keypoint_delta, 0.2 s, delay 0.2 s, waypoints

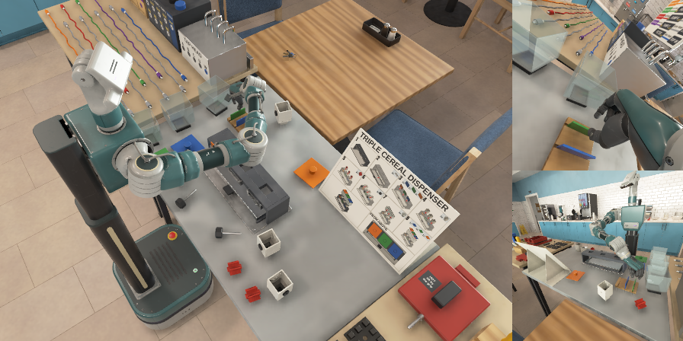R -80 1231 1218, -4 100 6, -51 -7 86, 11, tips 15 28 125, 15 65 126, 6 44 74, -10 40 65, -21 39 59. Base. Camera 1320, 0 82 58, 100 0 0

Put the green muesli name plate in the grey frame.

R500534500498499503502499495t500500500i500500500m500500500r500500500l500500500 B499500500
